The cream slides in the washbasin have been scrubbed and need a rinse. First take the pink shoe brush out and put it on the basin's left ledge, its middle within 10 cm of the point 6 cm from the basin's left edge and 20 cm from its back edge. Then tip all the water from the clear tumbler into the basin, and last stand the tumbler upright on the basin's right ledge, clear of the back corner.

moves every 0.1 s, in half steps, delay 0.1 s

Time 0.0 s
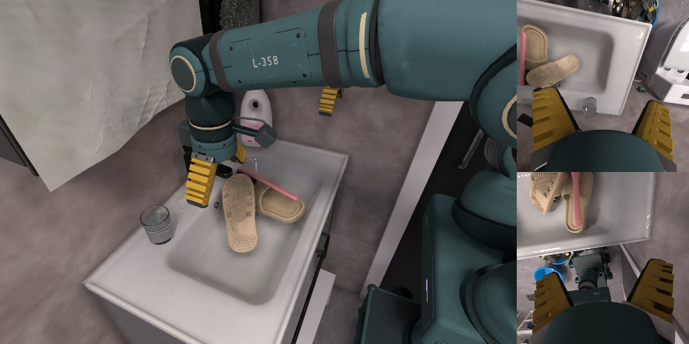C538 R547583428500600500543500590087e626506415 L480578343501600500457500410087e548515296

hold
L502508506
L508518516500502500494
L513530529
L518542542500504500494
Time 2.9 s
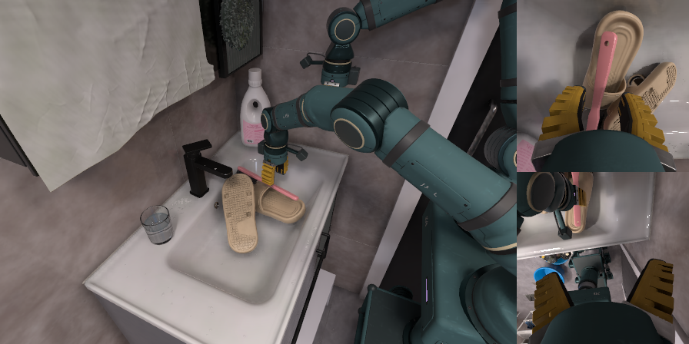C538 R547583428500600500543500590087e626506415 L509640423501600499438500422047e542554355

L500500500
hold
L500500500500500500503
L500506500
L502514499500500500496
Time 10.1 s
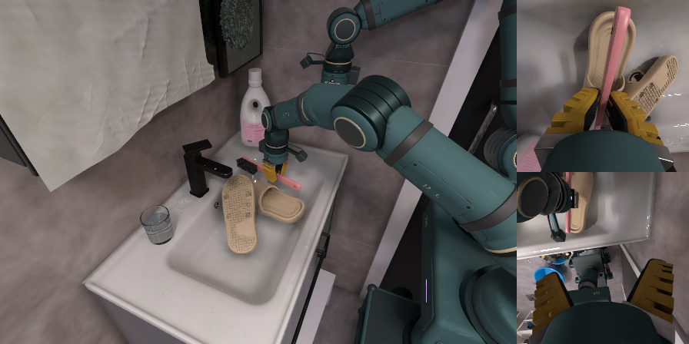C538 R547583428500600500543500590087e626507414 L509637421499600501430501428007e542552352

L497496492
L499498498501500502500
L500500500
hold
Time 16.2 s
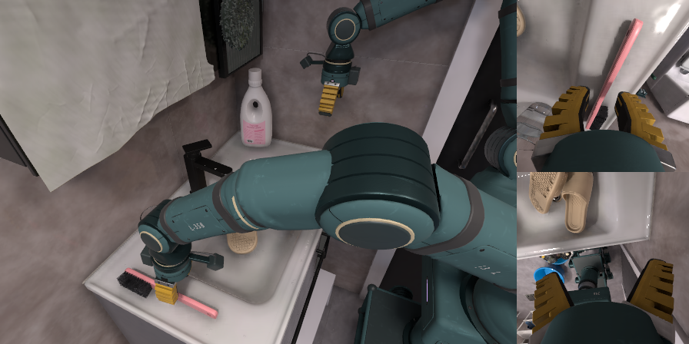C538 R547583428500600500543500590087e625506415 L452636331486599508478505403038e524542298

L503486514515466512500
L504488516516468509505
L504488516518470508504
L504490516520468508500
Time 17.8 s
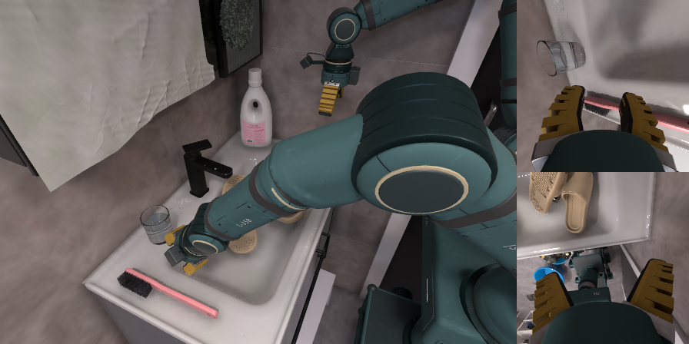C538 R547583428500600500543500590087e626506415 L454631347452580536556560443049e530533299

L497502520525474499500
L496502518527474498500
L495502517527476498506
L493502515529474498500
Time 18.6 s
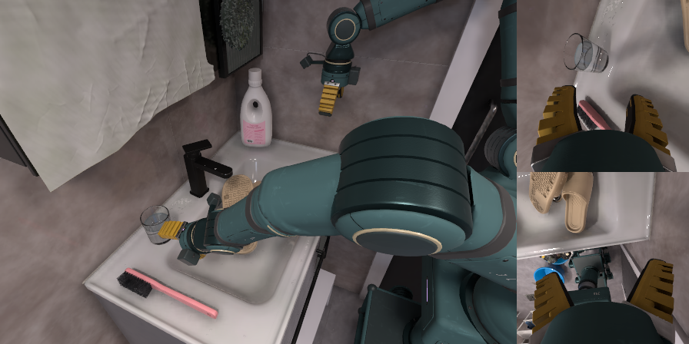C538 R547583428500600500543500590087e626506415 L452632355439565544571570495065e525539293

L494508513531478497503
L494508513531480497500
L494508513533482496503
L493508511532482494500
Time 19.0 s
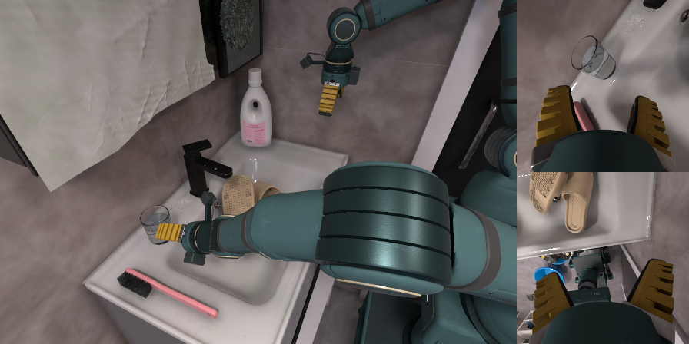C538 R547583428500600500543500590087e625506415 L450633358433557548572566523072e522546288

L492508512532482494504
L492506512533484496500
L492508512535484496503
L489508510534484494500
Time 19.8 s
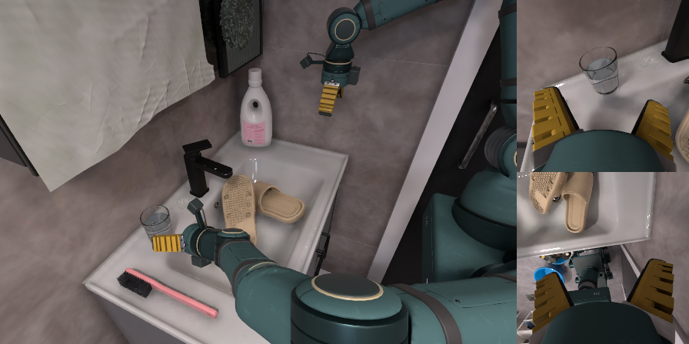C538 R547583428500600500543500590087e626506415 L446636363424538553565536567086e516569275

L486506509537490495500
L488506507532492494500
L489504506530492493500
L492504507526494495500
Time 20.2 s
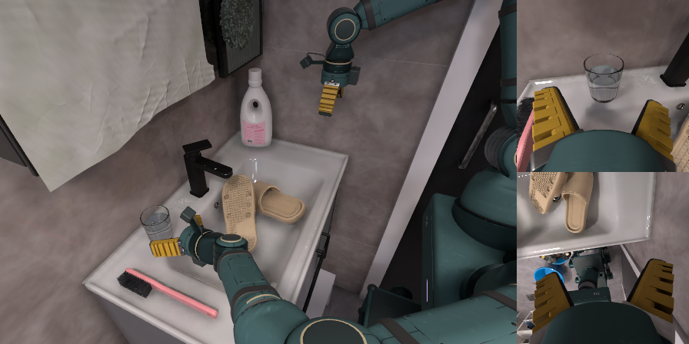C538 R547583428500600500543500590087e626506415 L443637366422528556560514578086e515584271

L493502505518496497500
L496502501
L498500501504498500500
hold
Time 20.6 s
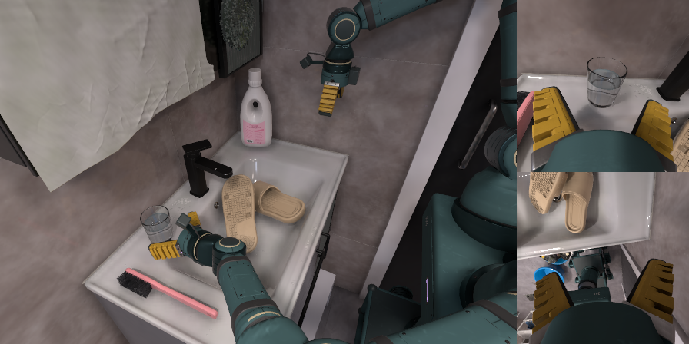C538 R547583428500600500543500590087e626506415 L442638366420523556558501582086e515592269

L500500500500500500500
L500500500
L495502504
L488504509
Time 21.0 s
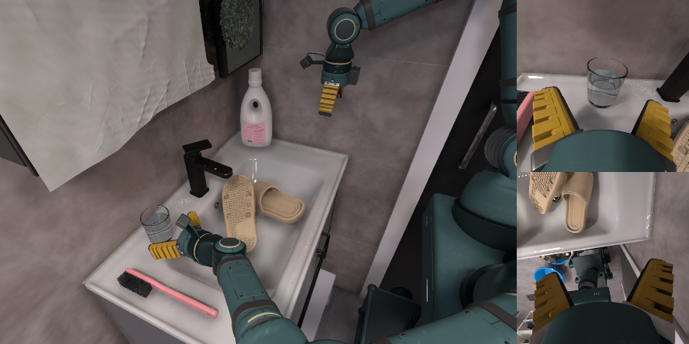C538 R547583428500600500543500590087e625506415 L442637366420522556557500582086e515592269

L482506515
L477508519
L474508522
L470508524
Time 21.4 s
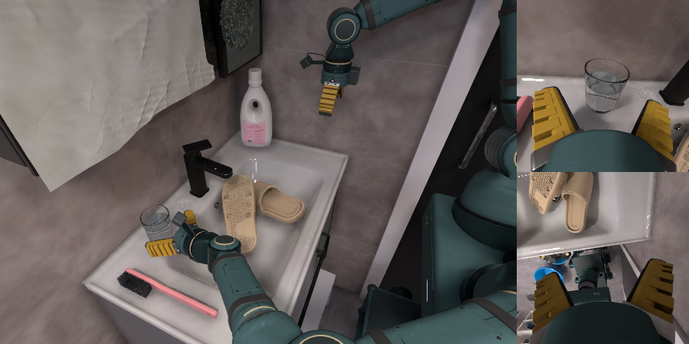C538 R547583428500600500543500590087e625506415 L438639369420522556558500582086e514594273

L470508524
L472508523
L473508521
L475508518
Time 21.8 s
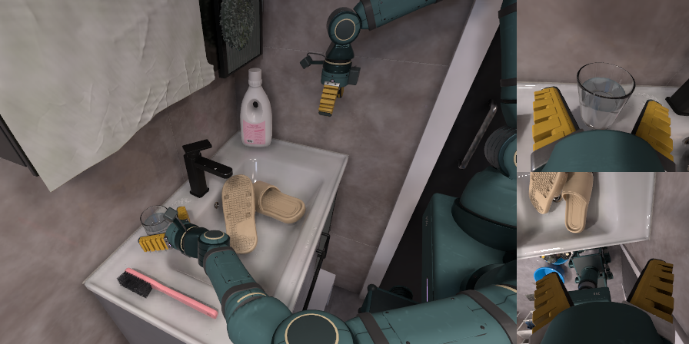C538 R547583428500600500543500590087e626506415 L432640375420522556558500582086e513597281

L478506515
L485504510
L491502505
hold
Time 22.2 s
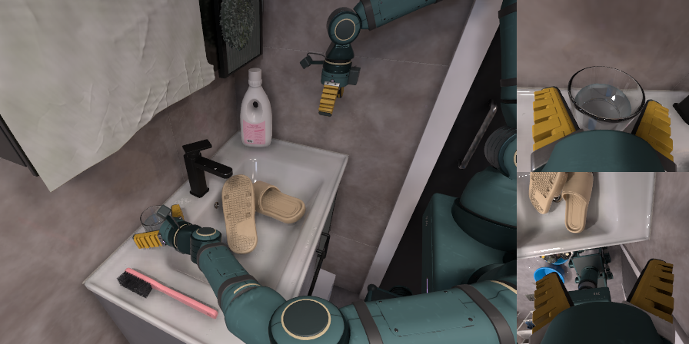C538 R547583428500600500543500590087e626506415 L427642378420522556558500582086e513600287

hold
L500500500500500500464
hold
hold
hold
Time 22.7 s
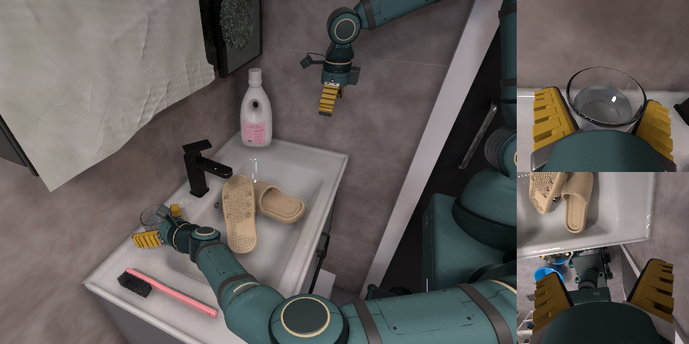C538 R547583428500600500543500590087e625506415 L427642378420522556558500582084e513600287

hold
hold
hold
hold
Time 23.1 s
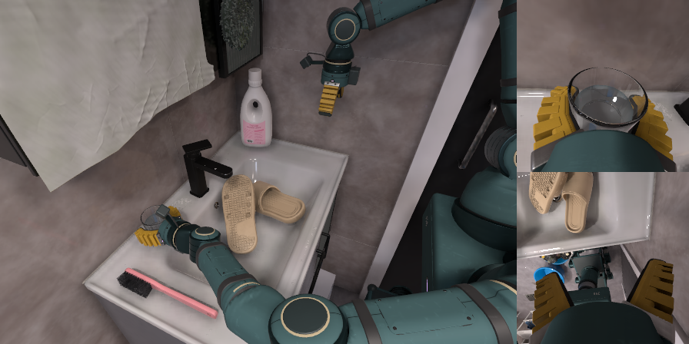C538 R547583428500600500543500590087e625506415 L427642378420522556558500582066e513600287

L502490499e497482499
L506480498
L515470494
L526466488
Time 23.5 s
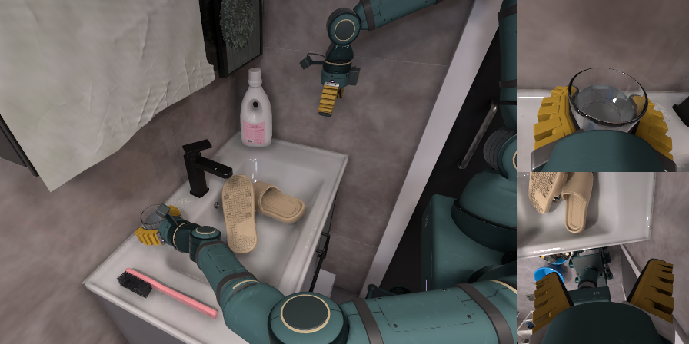C538 R547583428500600500543500590087e626507414 L427641378420522556558500582065e512598287

L536474482
L544484480
L549492477
L551494477
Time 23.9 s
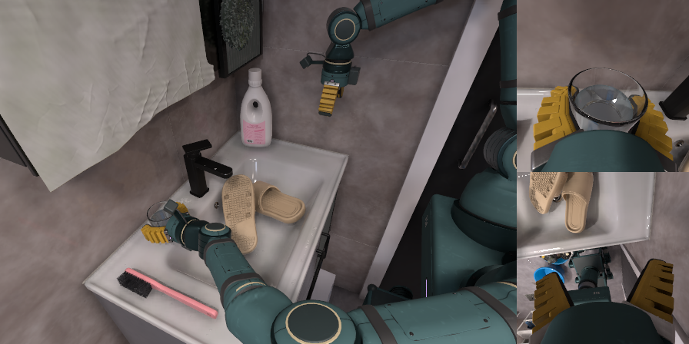C538 R547583428500600499543500590087e626507414 L435635375420522556557500582065e513591279

L550496479
L549498482
L549500484500502500500
L551502481
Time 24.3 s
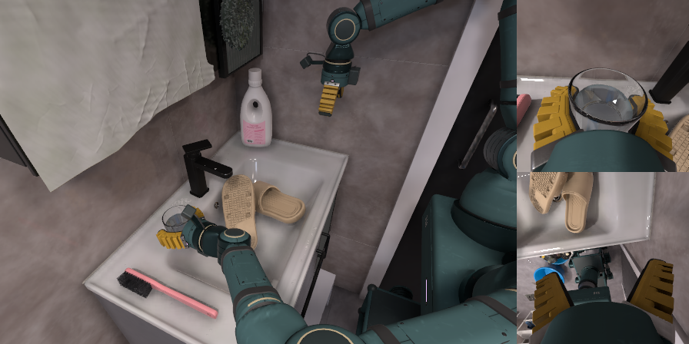C538 R547583428500600499543500590087e626507414 L446635370420522556557500582065e515589271

L551500481499502498500
L551500483
L551500483
L554500484500502500500e509490478
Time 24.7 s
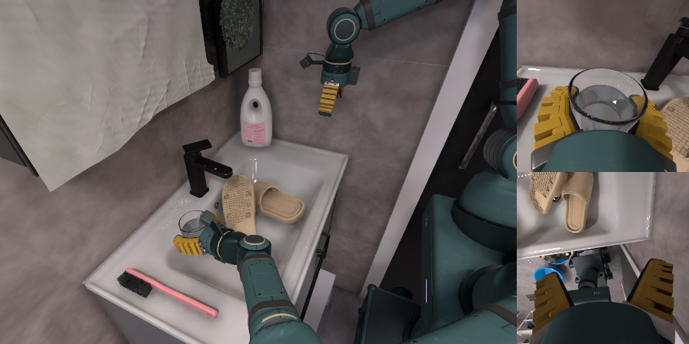C538 R547583428500600499543500590087e626507414 L457635366421523557559500581065e517587264

Re498494501 L552500485
L552500485498502501500
L549506482
L543496484500502500500
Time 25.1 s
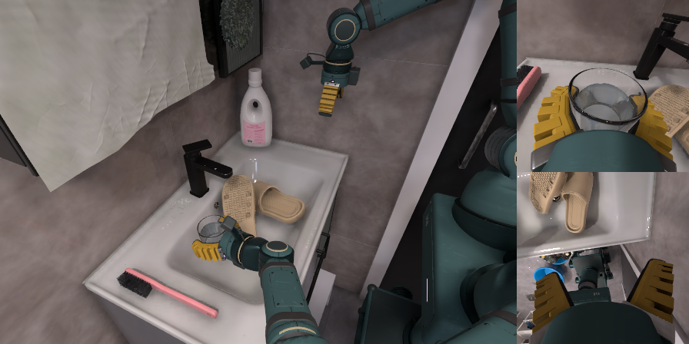C538 R547584428500600499543500590087e625507415 L468636362422523558559501580065e519586259

L534498489
L526498495
L512500498
hold
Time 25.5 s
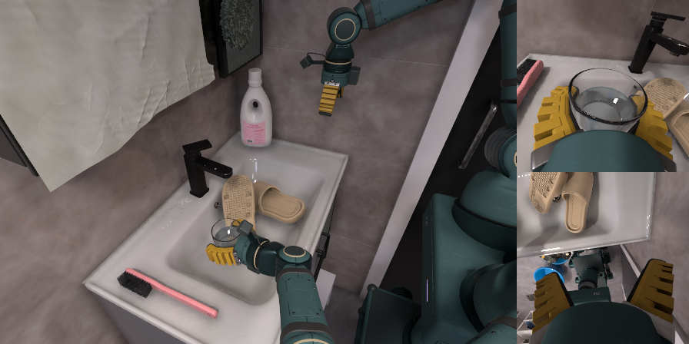C538 R547583428500600500543500590087e626506415 L476636359422523558560501580065e521585255

hold
L502500499492502501500
L502502499482506503500
L504504499474508505500
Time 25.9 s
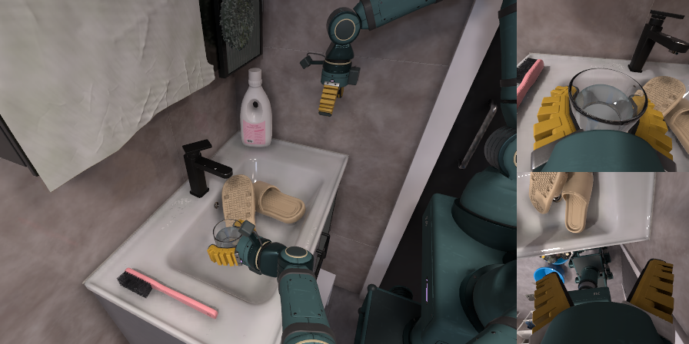C538 R547583428500600500543500590087e626506415 L477636359422524558560503580065e520585255

L506504498470508507500
L505504496469510507500
L503504497467510508500
L505506496469512507500
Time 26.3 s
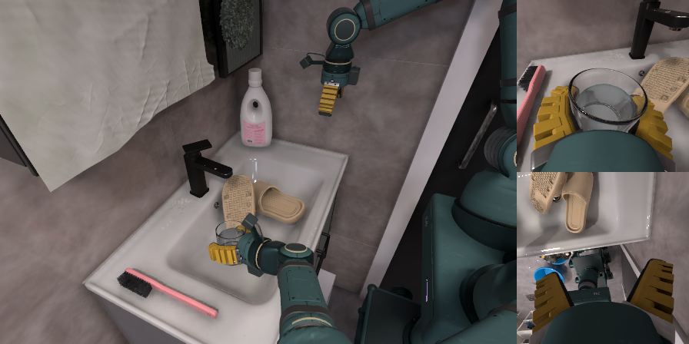C538 R547583428500600500543500590087e626506415 L477637359425532557565522573065e520575259

L506506498468512506500
L505506496470512505500
L505504496472512506500
L505504496475512507500
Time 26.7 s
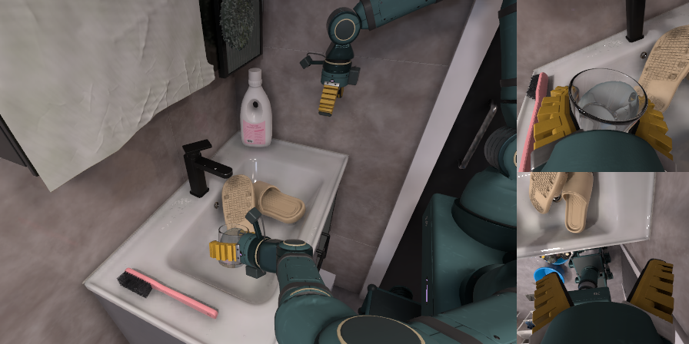C538 R547583428500600500543500590087e626506415 L478639358428542555569541559065e520565265

L504504499475512507500
L503504501477512508500
L503502501481510511500
L502500499483510511500
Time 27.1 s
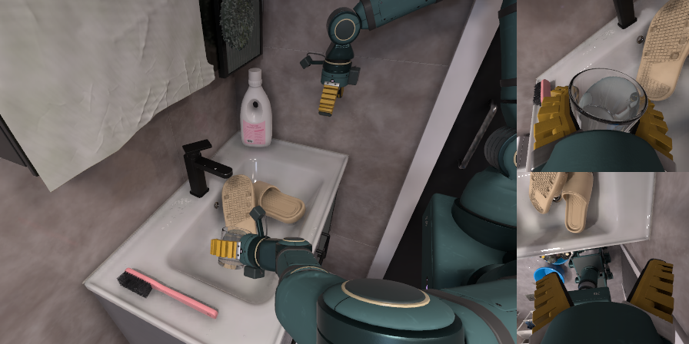C538 R547583428500600500543500590087e626506415 L479640357430547554571555544065e520559270

L503498501483512511500
L501496504483512511500
L501496504483510511500
L501498502483510511500
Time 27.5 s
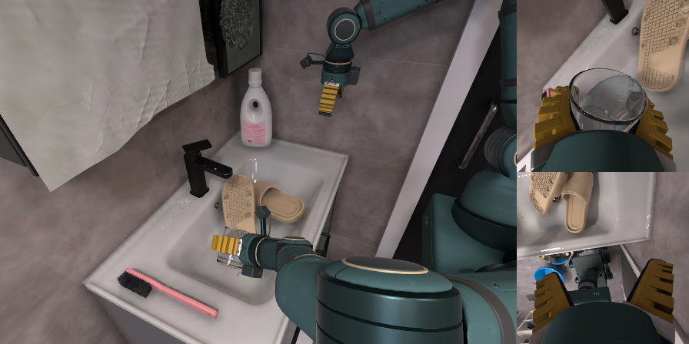C538 R547583428500600500543500590087e626506415 L479641358430548554569566530065e520555273

L501498502483512511500
L501498502483512511500
L501498504485510510500
L500496504485510510500
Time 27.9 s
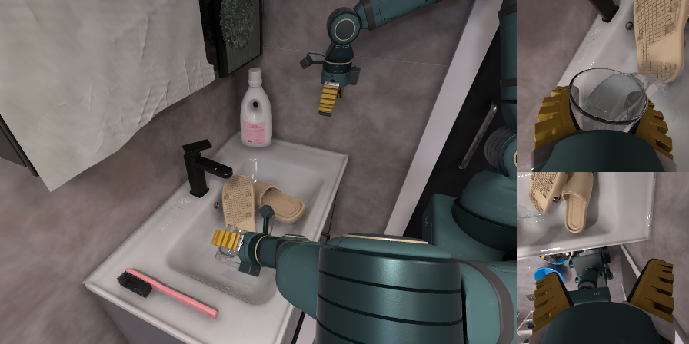C538 R547583428500600500543500590087e626506415 L479640358431549553565575515065e521552277

L499496503483512511500
L501498502483512511500
L501500504483510513500
L501498504486510514500
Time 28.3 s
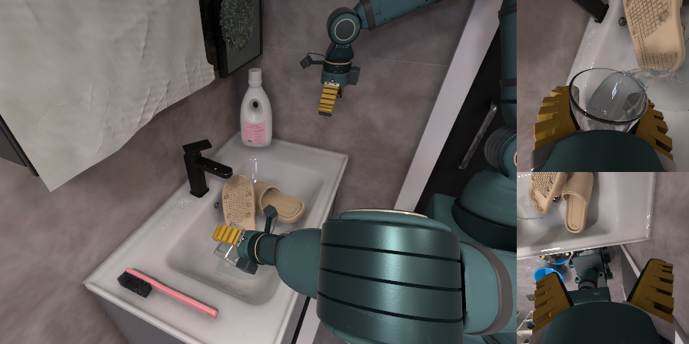C538 R547583428500600500543500590087e626506415 L479640359431550553559581501065e521549280

L501498502486512514500
L501498502486512514500
L499498503484510514500
L499496503484510514500
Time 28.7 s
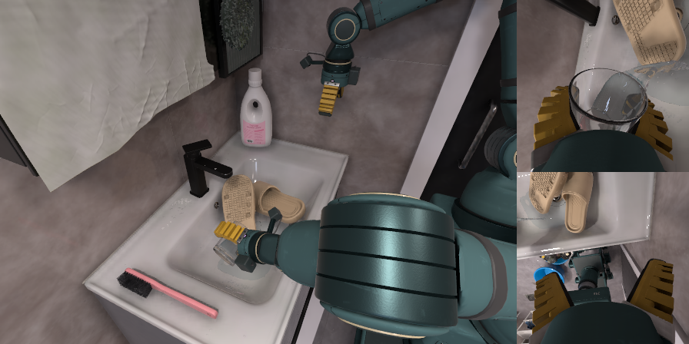C538 R547583428500600500543500590087e626506415 L479640359431548554549586487065e521548283

L501496502486510514500
L501498502486510514500
L500498504485512516500
L500496504483512517500
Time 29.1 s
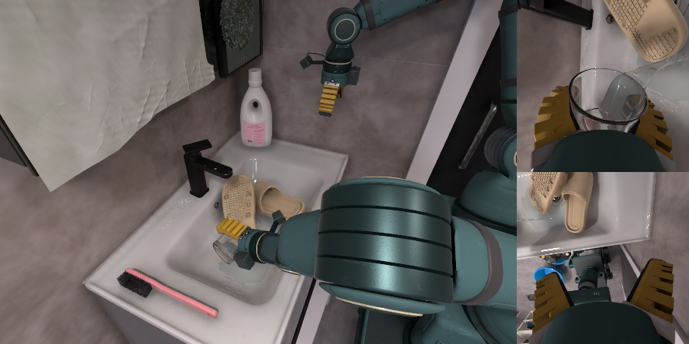C538 R547583428500600500543500590087e626506415 L479640360430546554538589474065e522547286

L502494506483512517500
L502496506483512517500
L502496506483512517500
L501496504483512517500
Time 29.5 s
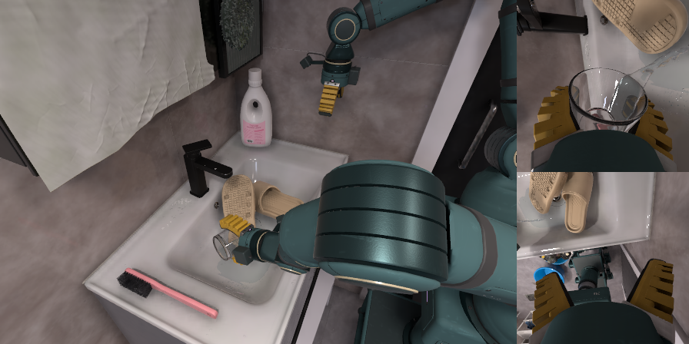C538 R547583428500600500543500590087e626506415 L479639361429544555523589460065e522546290

L502496506483510517500
L502496506481510518500
L502496506482512520500
L502496506484512519500e505494524
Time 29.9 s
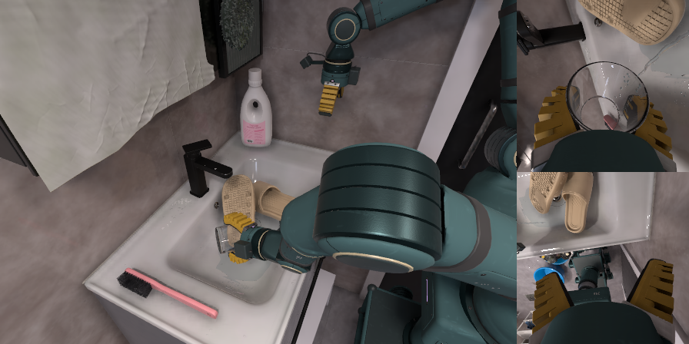C538 R547583428500600500543500590087e626506415 L480638362428541555507584447063e523544294

L502496506484510519500
L500496506481510518500
L500496506481510518500
L500496506483510517500
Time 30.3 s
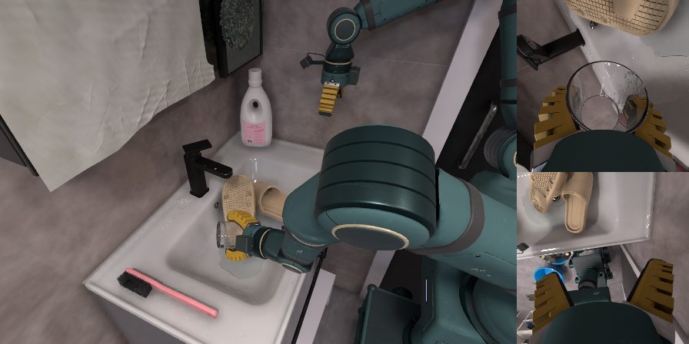C538 R547583428500600500543500590087e626507414 L480637363427538556491576436063e524543299

L501498504485508516500
L502496506488508513500
L501496504488506513500
L501496502491504510500
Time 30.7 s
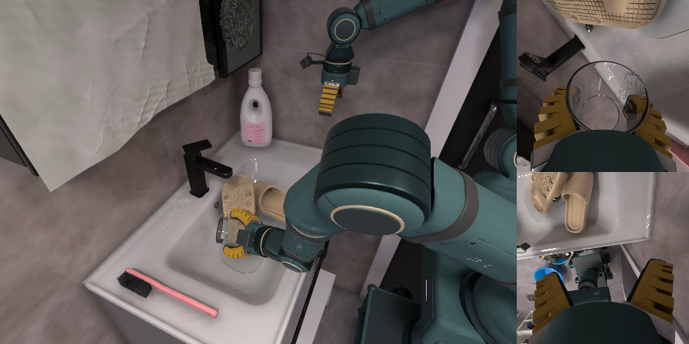C538 R547583428500600500543500590087e626507414 L480637364426536557478567429063e524542302

L501500504494504507500
hold
L500500500
hold
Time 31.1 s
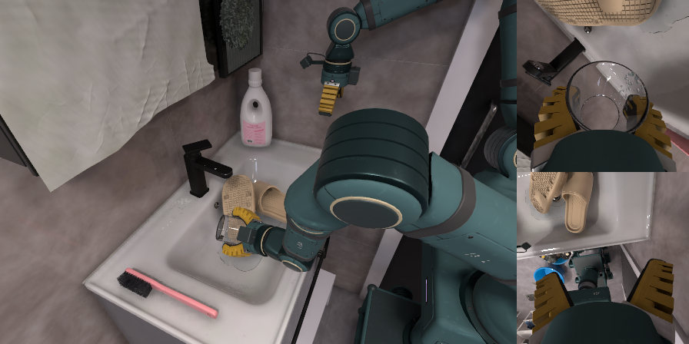C538 R547583428500600500543500590087e626507414 L480636365426535557472562426063e524542304

hold
hold
hold
hold
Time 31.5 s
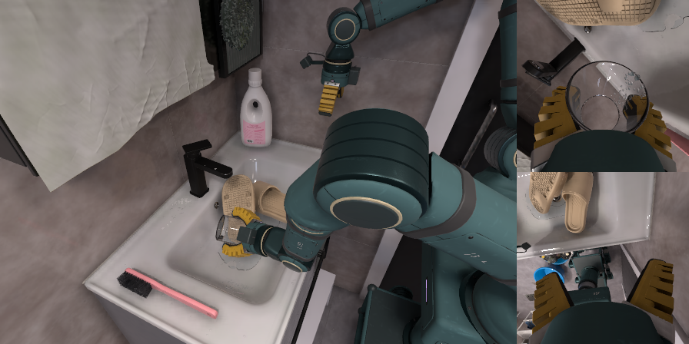C538 R547583428500600500543500590087e626507414 L480636365426535557472562426063e524542304

L500498500503498497500
L503498501510496492500
L503498501517492487500
L503498503519490482500
